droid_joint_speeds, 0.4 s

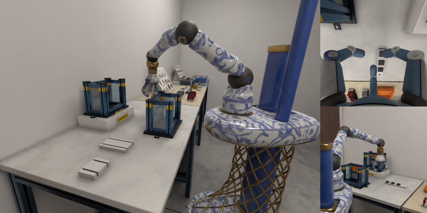R joints -2 52 -67 94 51 69 -17, 437 -318 123, 0 0 -100, 51 -86 0, 44, tips 0 -30 133, 26 15 133, -26 15 133. Torso joints 593. Base. Camera 603 699 355, -20 -94 -28, -98 20 1

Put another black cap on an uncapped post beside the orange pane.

[0.27, 0.41, -0.04, -0.30, 0.34, 0.11, 1.27, 0.69, 0.000, 0.000, 0.000, 0.000, 0.000, 0.000, 0.000, 0.000, 0.000, -0.001, 0.000, 0.000, 0.000]
